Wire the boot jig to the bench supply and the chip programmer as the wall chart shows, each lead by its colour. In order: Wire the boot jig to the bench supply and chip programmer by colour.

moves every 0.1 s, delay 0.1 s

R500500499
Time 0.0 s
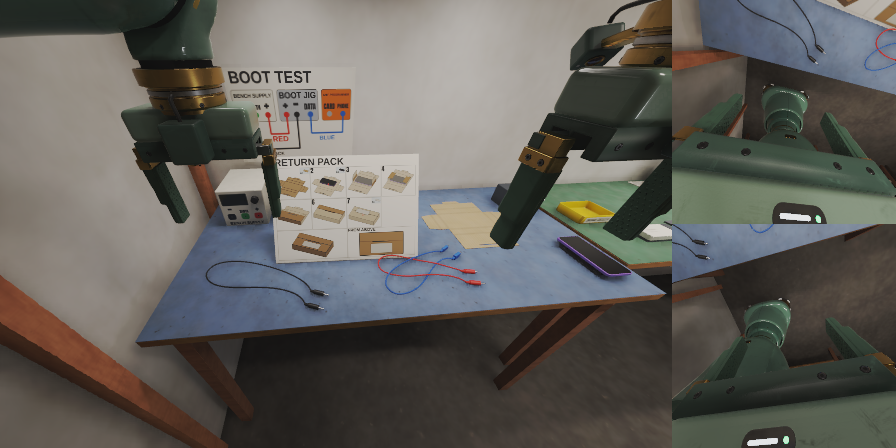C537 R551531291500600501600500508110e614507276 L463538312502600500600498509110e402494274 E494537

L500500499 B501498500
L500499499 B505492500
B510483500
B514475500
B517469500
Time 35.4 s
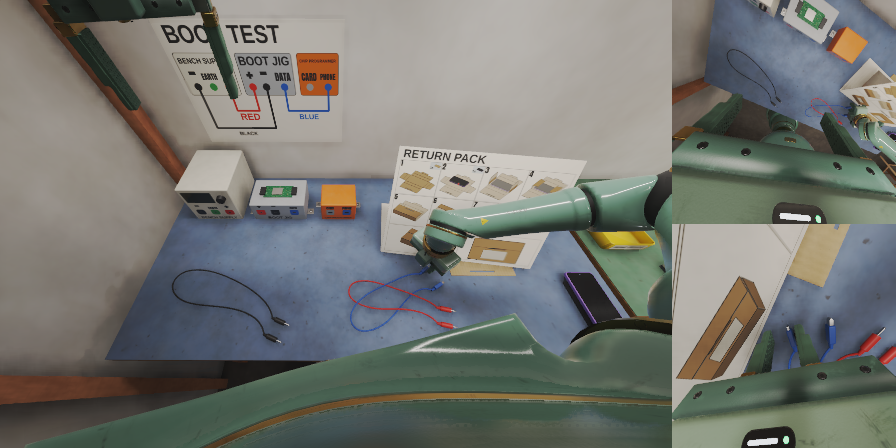C555 R562645318512599507552500414030e614551297 L450533326501600500598499521110e402486272 E487555

R504501498496498507500
R504501499498498506500
R503501499498499504500
R501500498498499503500
R500500499
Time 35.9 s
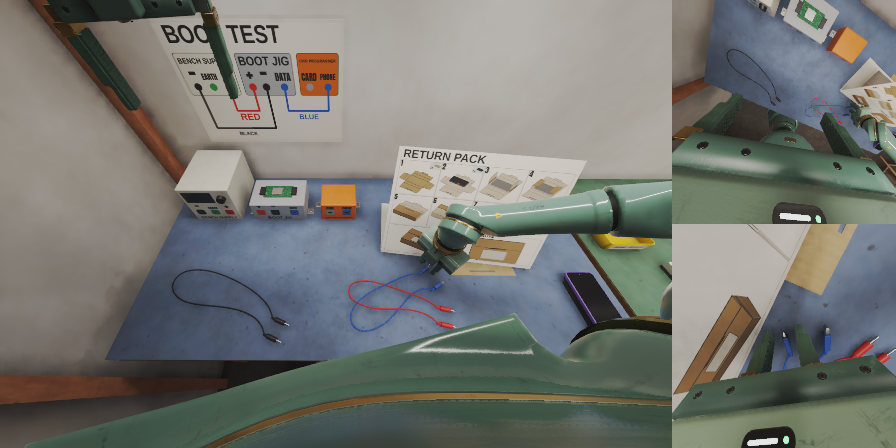C555 R564646317502600501554500416030e617549293 L450533326501600500598499521110e402486272 E487555

hold
hold
hold
R500500500500499500500
R500501500
R500502500500498500500
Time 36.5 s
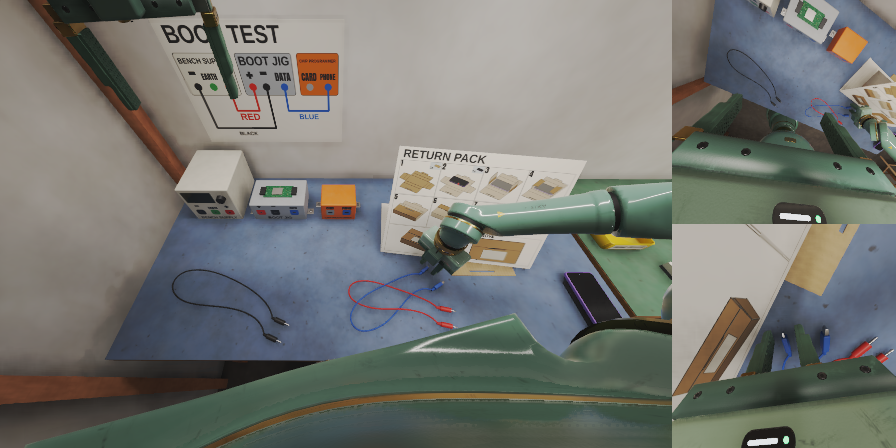C555 R564646317501600501555500417030e617549293 L450533326501600500598499521110e402486272 E487555

R500502499
R500501499500499500500
hold
hold
R500500500500500500470
hold
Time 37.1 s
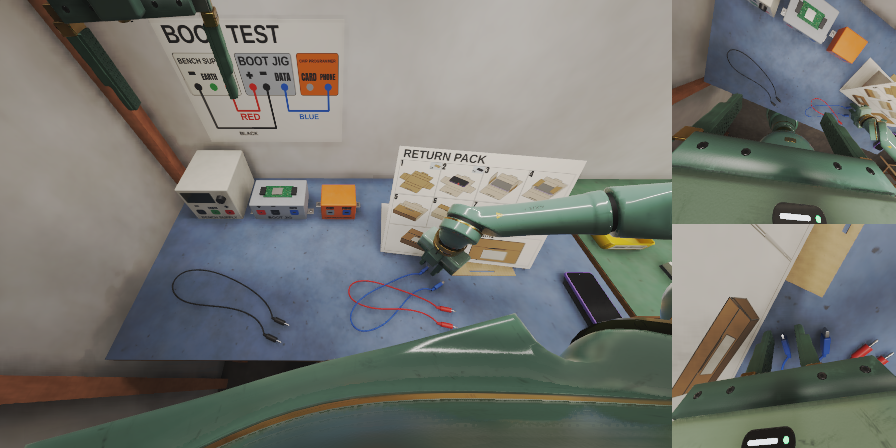C555 R564647317501600501557500418030e617550293 L450533326501600500598499521110e402486272 E487555

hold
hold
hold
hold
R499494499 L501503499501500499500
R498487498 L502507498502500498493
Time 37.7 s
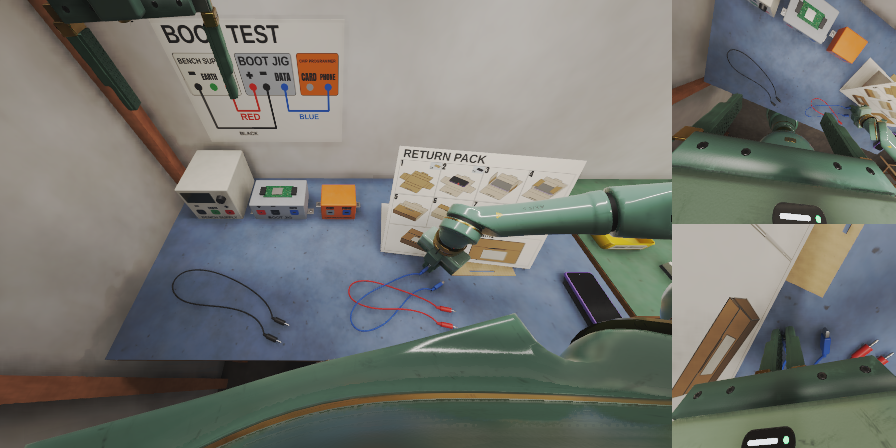C555 R564646317501600501557500418007e617549293 L450533326502600501598498521110e401486272 E487555

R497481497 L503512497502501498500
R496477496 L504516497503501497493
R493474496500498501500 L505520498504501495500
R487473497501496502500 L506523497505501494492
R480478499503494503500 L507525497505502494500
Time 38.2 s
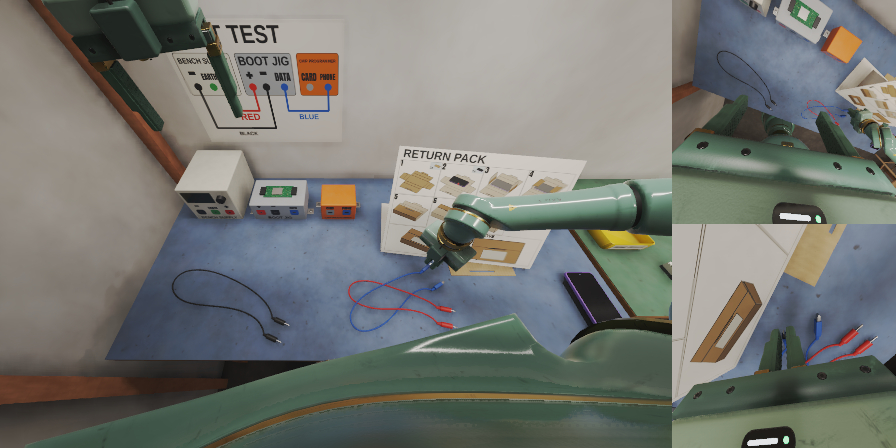C555 R562636316500600501558501418007e620546291 L452540325507600505598492520096e396491272 E487555

R473483502504492505500 L507526497505502495493
R467488503505490506500 L506526497505501495500
R465489503505488506500e489500515 L507525497505501494493
R464490502505488506500e488500516 L506524497505501494500
R464490501506489507500e488502514 L506525497505501495493
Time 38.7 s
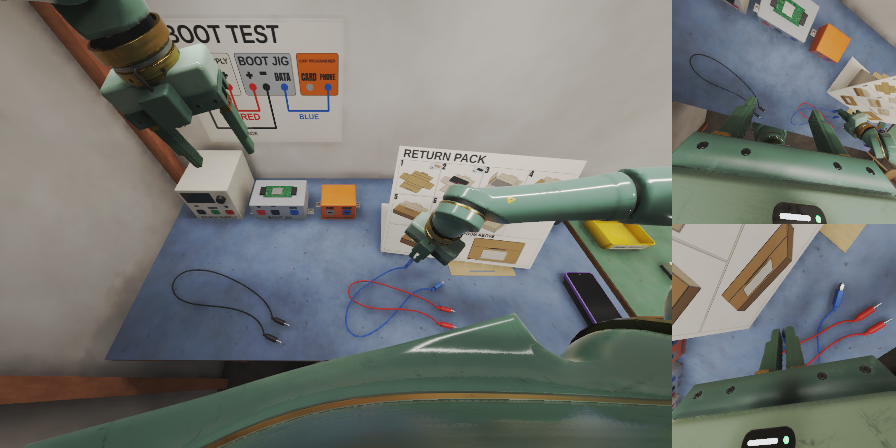C555 R545627317490599509571513431007e615545297 L456556324518597515597480515074e387502272 E487555

R465491502506489508500 L506525496505502495500
R467492504505489508500 L506525496505502494493
R468493505505490509500 L506525496505501494500
R469493506505490509500 L506525497505501494492
R470494506505490510500 L507525497505501495500
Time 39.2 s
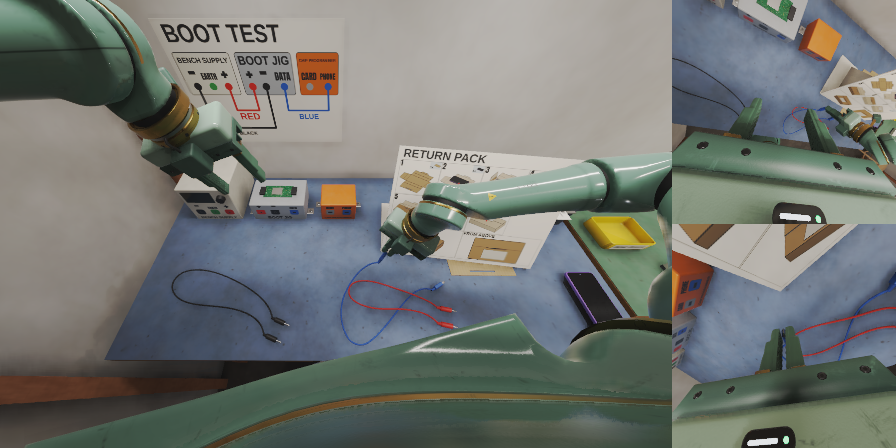C555 R527623319473595515580531448007e609547303 L459569322528593523594469511052e382513272 E487555

R471495507504491510500 L506524498505501495493
R471497508504492511500 L506524497505502494500
R471498509504492511500 L506525497505502494493
R471498509504491512500 L506525497505501494500
R472499509503492512500 L506525497505501495494
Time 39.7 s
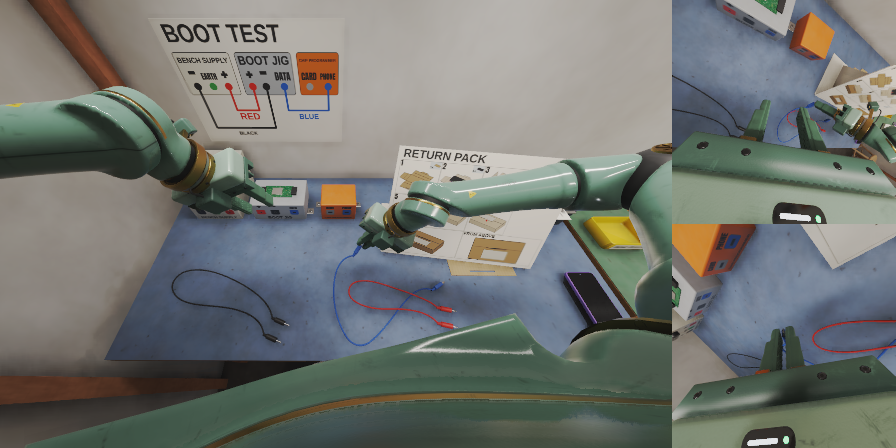C555 R513621323456588516580547463007e605550306 L462582321537588530591460505038e379522271 E487555

R474499510503492512500 L507524497505501495500
R474499510503492512500 L508523498504501495495
R475498509503492512500 L509523500504501496500
R475498509503492512500e488504507 L510523502503501497500
R475499509503492512500e486502508 L511523504502501498500
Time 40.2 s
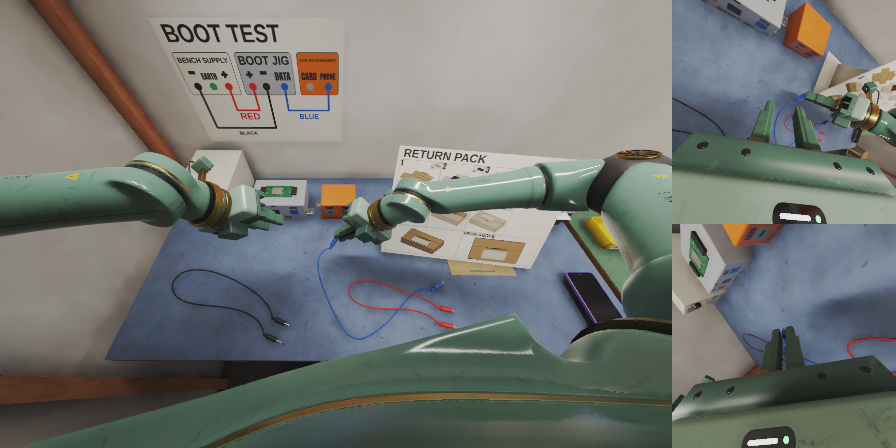C555 R497621329434574512571567480007e599555309 L467596320546581536587451500027e378537271 E487555

R475500509503492512500 L511521507
R475500509503492512500 L512520508501500499500
R476500510503492511500 L512520508
R479498510503494510500 L510517508
R483498507503495509500 L509514507
